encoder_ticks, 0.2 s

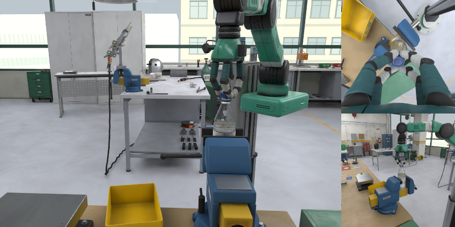R joints 73 49 45 0 87 -166, 239 -590 357, -1 2 -100, -4 100 2, 1, tips 21 -5 145, 18 12 146, -18 7 144, -18 -6 145. Torso joints 928. Camera 725 -1242 492, -72 65 -24, 67 74 0
2880,2610,2556,2046,3040,163,1,21,-5,145,18,12,146,-18,7,144,-18,-6,145,928

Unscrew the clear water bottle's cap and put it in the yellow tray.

2884,2589,2593,2053,3012,157,0,19,1,142,18,0,141,-18,-1,141,-18,2,141,928
